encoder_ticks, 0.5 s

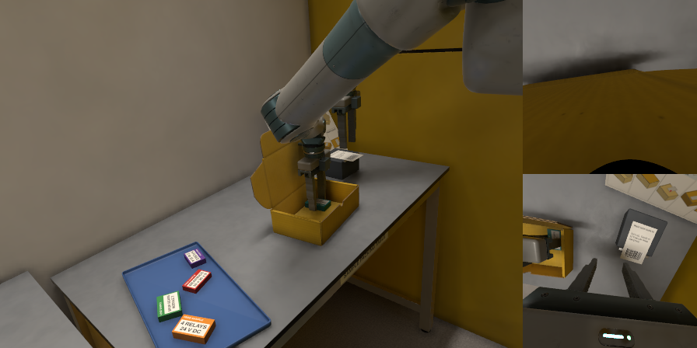R joints 83 37 -113 87 85 -62 39, 640 -260 162, 0 -1 -100, 23 -97 1, 61. L joints 55 -1 -88 55 59 -73 73, 610 -57 18, -1 0 -100, 23 -97 0, 53. Torso joints 924. Base. Camera -135 725 584, 74 -56 -38, -64 -76 -12
2993,2466,757,3035,3013,1340,2497,61,2675,2041,1049,2670,2722,1221,2875,53,924,0,0,2048

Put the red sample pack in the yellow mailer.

2993,2465,757,3035,3013,1340,2498,61,2697,2066,1060,2743,2727,1178,2907,53,925,0,0,2048
